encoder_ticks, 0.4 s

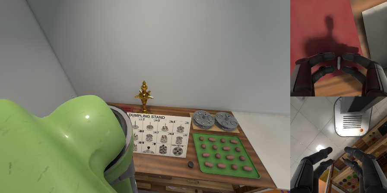R joints -10 -48 15 120 147 105 67, 191 -177 808, 0 0 -100, 0 100 0, 29, tips 18 -23 147, 18 23 146, -18 23 146, -18 -23 147. L joints 70 -15 44 65 39 -117 81, 210 554 832, 0 0 -100, 38 -93 0, 16, tips 18 16 131, 18 -16 131, -18 -16 130, -18 16 131. Torso joints 799. Base. Head 50 42. Camera 84 65 1653, 48 57 -67, 77 -64 0
1931,1497,2214,3416,3722,3238,2815,29,18,-23,147,18,23,146,-18,23,146,-18,-23,147,2842,1881,2550,2792,2488,722,2974,16,18,16,131,18,-16,131,-18,-16,130,-18,16,131,799,0,0,2048,2616,2526

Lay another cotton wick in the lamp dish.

1930,1498,2214,3416,3722,3238,2816,29,18,-23,147,18,23,146,-18,23,146,-18,-23,147,2842,1901,2511,2770,2458,783,2945,15,18,16,131,18,-16,130,-18,-16,130,-18,16,130,799,0,0,2048,2616,2526
